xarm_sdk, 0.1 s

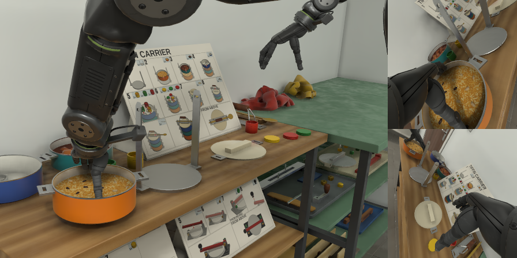R 360 -410 241, 0 0 -100, 93 36 0, 81, tips 13 -10 103, 18 89 104, 3 89 105, -11 90 102, -24 88 86. L 580 121 61, -3 -5 -100, -64 77 -2, 81, tips 4 23 93, 18 -110 89, 3 -111 91, -10 -111 88, -26 -105 70. Base. Camera 136 754 414, 36 -89 -29, -92 -39 3
right.set_servo_cartesian([359.8, -409.9, 240.6, -179.9, 0.1, 111.3])
right.set_gripper_position(850)
right.move_thumb(12.6, -10.3, 103.3)
right.move_index(17.8, 89.0, 104.3)
right.move_middle(3.3, 89.5, 105.3)
right.move_ring(-10.6, 89.9, 102.2)
right.move_little(-23.7, 87.8, 85.8)
left.set_servo_cartesian([580.1, 121.4, 61.1, -178.8, -3.0, -140.0])
left.set_gripper_position(850)
left.move_thumb(3.6, 23.4, 93.4)
left.move_index(17.9, -110.0, 89.2)
left.move_middle(2.9, -110.8, 90.8)
left.move_ring(-10.5, -111.0, 87.9)
left.move_little(-25.6, -104.7, 70.5)
base.move(0.0, 0.0, 0.0)

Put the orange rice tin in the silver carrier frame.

right.set_servo_cartesian([359.3, -409.5, 241.0, -179.9, 0.1, 111.2])
left.set_servo_cartesian([577.9, 122.3, 63.3, -179.0, -3.5, -133.5])
left.move_thumb(13.7, 50.1, 64.3)
left.move_index(22.9, -122.0, 79.2)
left.move_middle(2.9, -111.0, 90.7)
left.move_ring(-16.6, -130.6, 65.9)
left.move_little(-25.6, -105.5, 69.3)
